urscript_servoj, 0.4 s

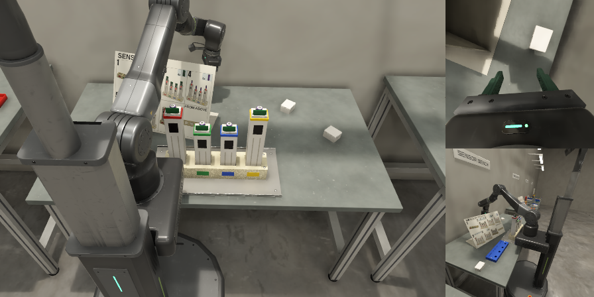R joints 13 72 45 10 69 58, 706 -181 105, -6 17 -98, 97 26 -1, 73. Torso joints 499. Base. Camera -521 -247 926, 70 -1 -72, 1 -100 2
servoj([0.2281, 1.2542, 0.7778, 0.1664, 1.2073, 1.0168])
rq_move(86)
set_torso([0.499])
set_base([0.000, 0.000, 0.0000])

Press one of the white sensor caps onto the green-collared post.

servoj([0.1310, 1.3286, 0.7391, 0.2278, 1.0990, 1.3846])
